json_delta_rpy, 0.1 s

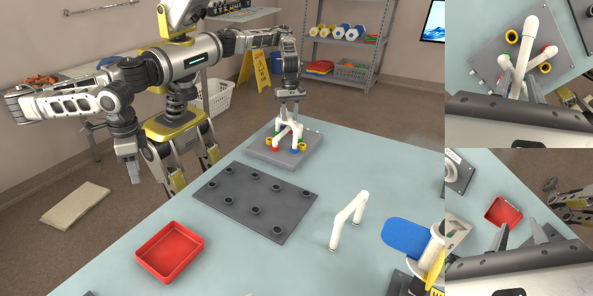R 284 -417 232, 0 0 -100, -83 56 0, 44. L 355 254 125, 13 -12 -98, -70 -71 -1, 34. Base. Camera 853 -707 690, -56 62 -55, 76 65 -4

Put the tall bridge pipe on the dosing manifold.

{"left": {"position": {"x": -0.2, "y": -0.6, "z": 12.1}}}
